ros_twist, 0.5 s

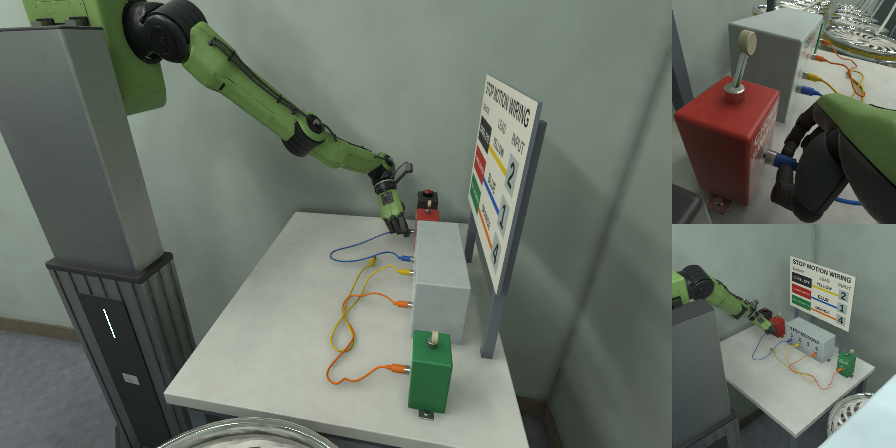R 272 -654 898, -1 -42 -91, -100 -8 5, 1, tips 17 35 105, 20 57 107, 6 45 62, -10 44 55. Base. Camera -676 -713 1406, 86 25 -45, 26 -96 -2

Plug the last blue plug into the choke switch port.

twist: {linear: {x: 0.002, y: -0.004, z: 0.003}, angular: {x: -0.01, y: -0.02, z: 0.01}}
gripper: {position: 0.000}
thumb: {thumb_x: 0.000, thumb_y: 0.000, thumb_z: 0.000}
index: {index_x: 0.000, index_y: 0.000, index_z: 0.000}
middle: {middle_x: 0.000, middle_y: 0.000, middle_z: 0.000}
ring: {ring_x: 0.000, ring_y: 0.000, ring_z: 0.000}
cmd_vel: {linear: {x: 0.000, y: 0.000}, angular: {z: 0.000}}
